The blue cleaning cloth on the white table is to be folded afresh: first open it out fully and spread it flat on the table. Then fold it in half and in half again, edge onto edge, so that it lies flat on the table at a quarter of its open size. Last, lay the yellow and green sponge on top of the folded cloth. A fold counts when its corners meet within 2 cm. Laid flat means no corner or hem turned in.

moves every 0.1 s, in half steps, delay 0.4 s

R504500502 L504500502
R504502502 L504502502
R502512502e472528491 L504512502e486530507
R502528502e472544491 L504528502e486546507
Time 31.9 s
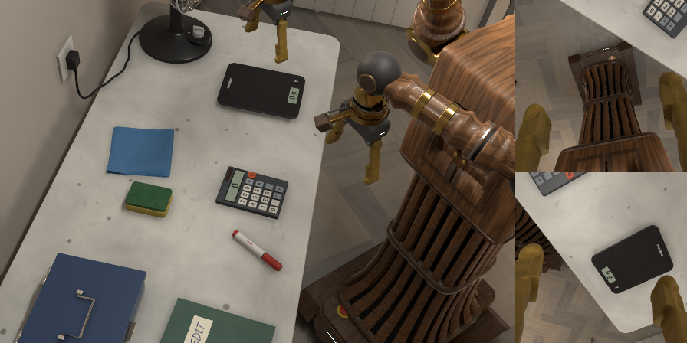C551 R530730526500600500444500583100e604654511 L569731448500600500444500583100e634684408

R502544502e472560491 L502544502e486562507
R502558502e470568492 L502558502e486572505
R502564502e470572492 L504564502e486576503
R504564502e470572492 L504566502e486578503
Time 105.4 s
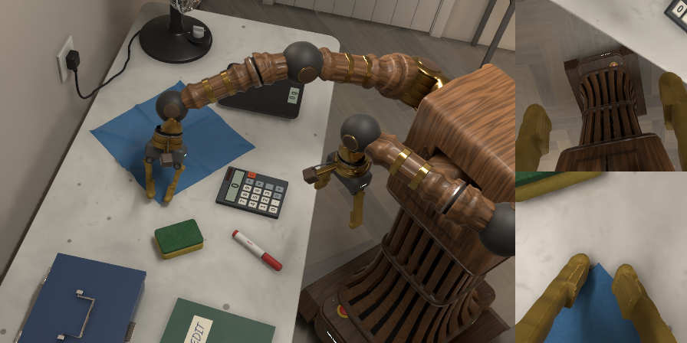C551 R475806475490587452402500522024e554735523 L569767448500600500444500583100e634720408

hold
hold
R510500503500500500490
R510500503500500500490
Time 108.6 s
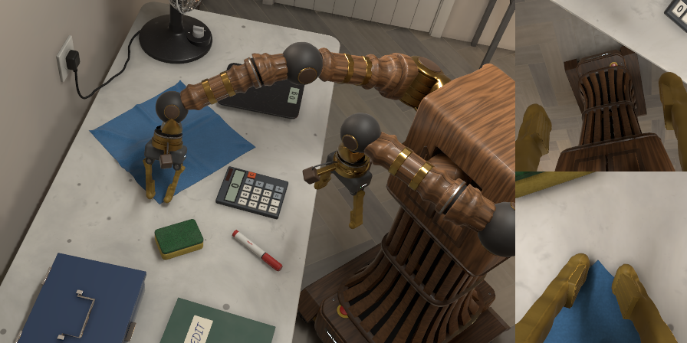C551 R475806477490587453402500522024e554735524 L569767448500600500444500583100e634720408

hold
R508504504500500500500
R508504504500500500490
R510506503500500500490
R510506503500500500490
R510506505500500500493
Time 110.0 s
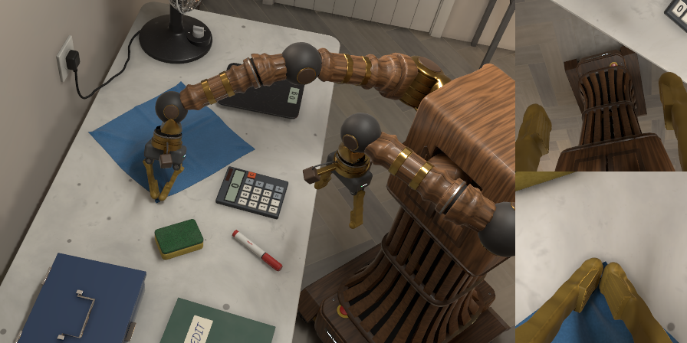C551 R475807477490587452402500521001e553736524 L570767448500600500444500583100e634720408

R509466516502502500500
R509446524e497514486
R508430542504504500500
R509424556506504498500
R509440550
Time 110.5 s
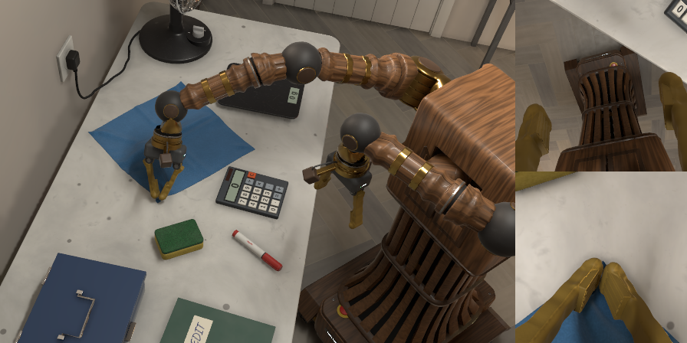C551 R475805478490587452402500522001e554735525 L569767448500600500444500583100e634720408

hold
hold
hold
hold
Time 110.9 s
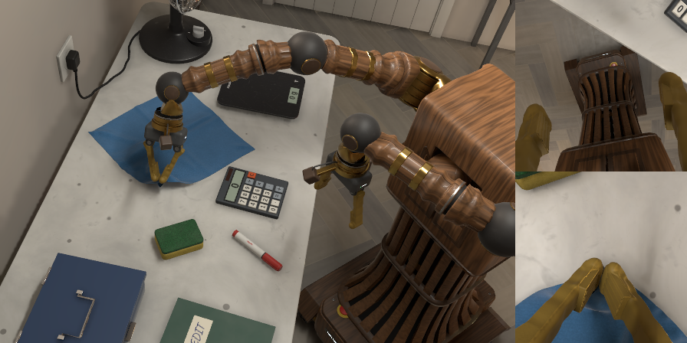C551 R475794484489589455403500524001e556728527 L569767448500600500444500583100e634720408

hold
hold
R508498504
hold
hold
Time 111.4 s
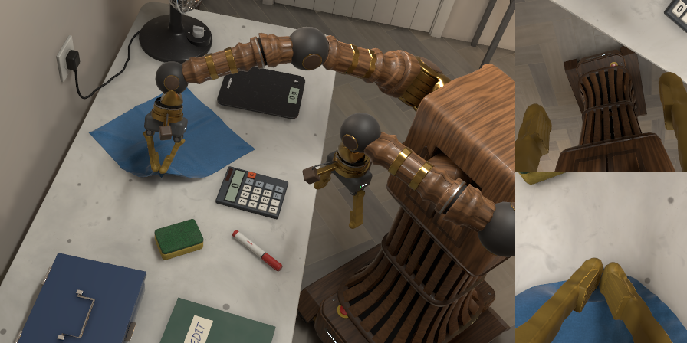C551 R475793486490589455403501524001e556727527 L569767448500600500444500583100e634720408

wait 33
R506492540502504502500
R504486576504506500500
R506482610506510500500
R512484622506514498500
R528494621508526498500
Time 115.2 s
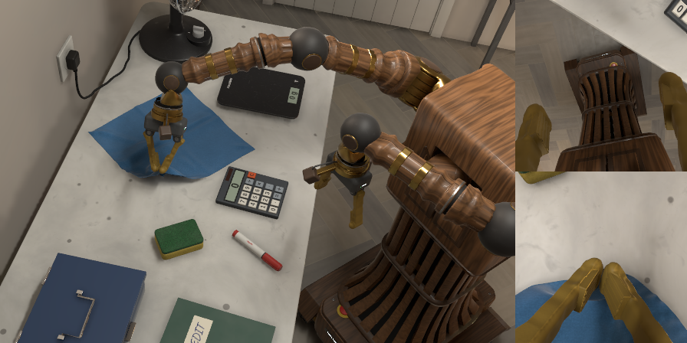C551 R475793487490589456403501524000e556727528 L569767448500600500444500583100e634720408

R548502616508542498500
R566512613508554498500
R578516606506562498500
R589524592506564496500e548442490
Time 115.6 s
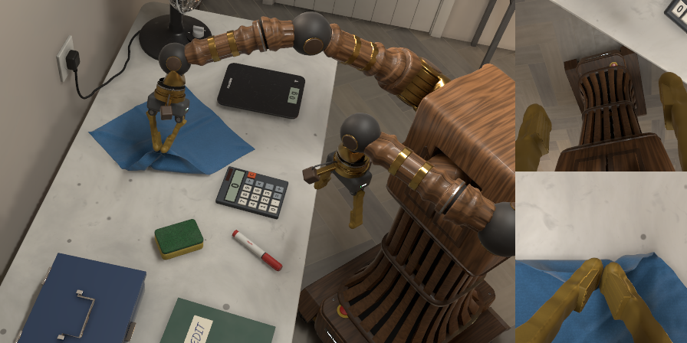C551 R475791505487590459405500532001e559720537 L569767448500600500444500583100e634720408

R600534575506566494500
R609540550508566494500
R614544532506566494500
R615542508506566494500
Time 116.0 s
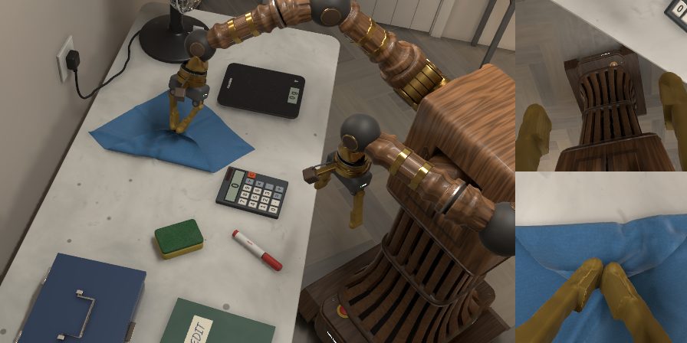C551 R486793522476592468420500560001e569706543 L569767448500600500444500583100e634720408

R612536490504564496500
R599526475504556498500
R583516470502546498500
R565510471500536498500
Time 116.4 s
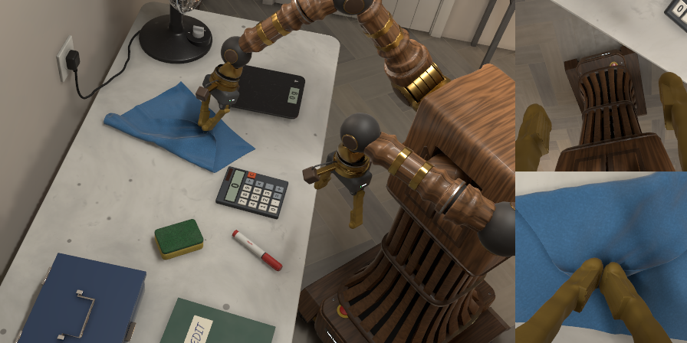C551 R503800527470593480447501585001e579697538 L569767448500600500444500583100e634720408

R549508477500528498500
R531504486
hold
R508500500
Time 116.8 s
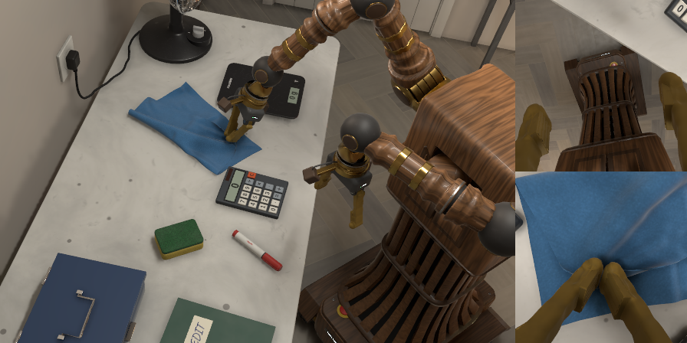C551 R517804523466594491473500596001e586692528 L569767448500600500444500583100e634720408

R504500502500502500500
hold
hold
hold
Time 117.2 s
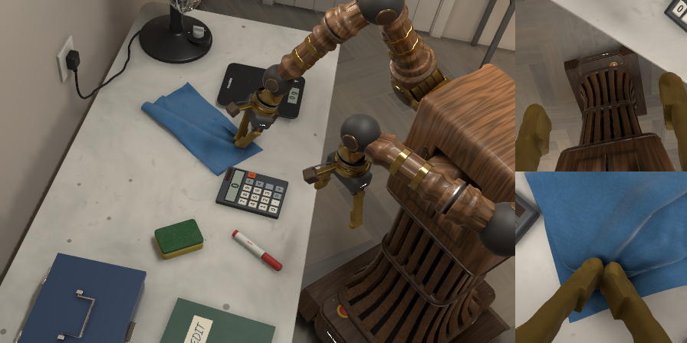C551 R521805521466594493480500598001e589692524 L569767448500600500444500583100e634720408

R502498502
hold
hold
hold
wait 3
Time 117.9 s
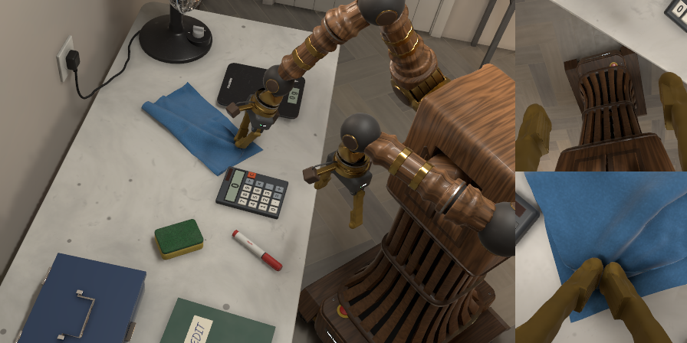C551 R521805521466594493480500598001e589692524 L569767448500600500444500583100e634720408

hold
hold
hold
hold
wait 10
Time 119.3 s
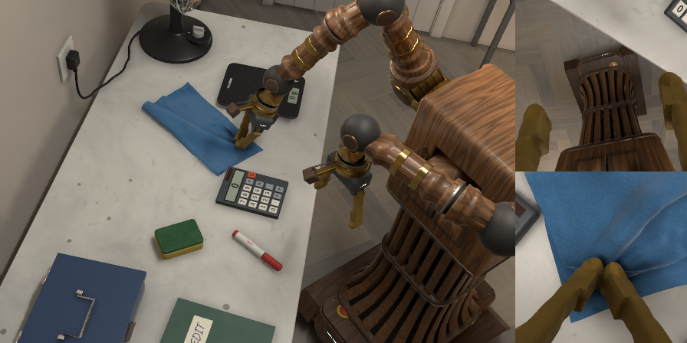C551 R521805521466594494480500598001e589692524 L569767448500600500444500583100e634720408

hold
hold
hold
hold
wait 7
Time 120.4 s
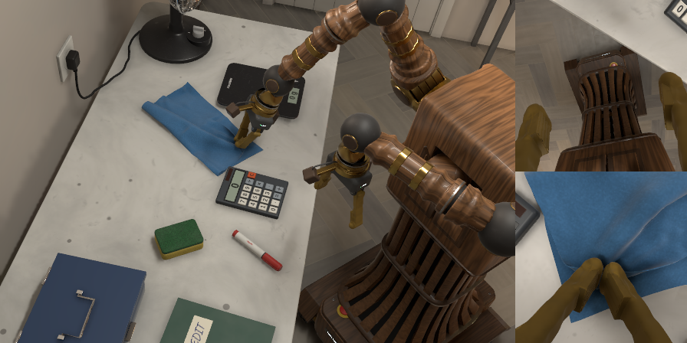C551 R521805521466594494480500598001e589692524 L569767448500600500444500583100e634720408

hold
hold
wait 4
R506488504497500516500
R508480504494500530540
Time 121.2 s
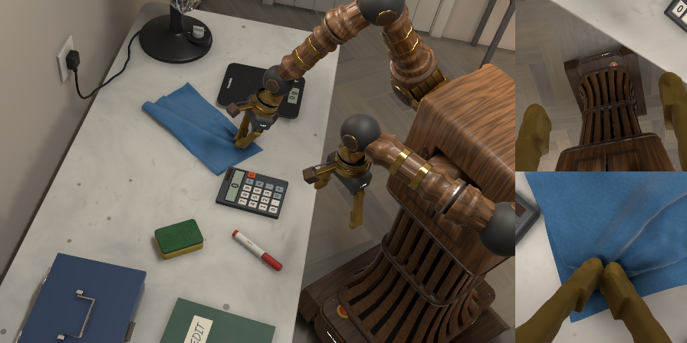C551 R521805521466594493480500598001e589692524 L569767448500600500444500583100e634720408

R510480503494500530540
R508486504495500518540
R504494502498500508500
hold
hold
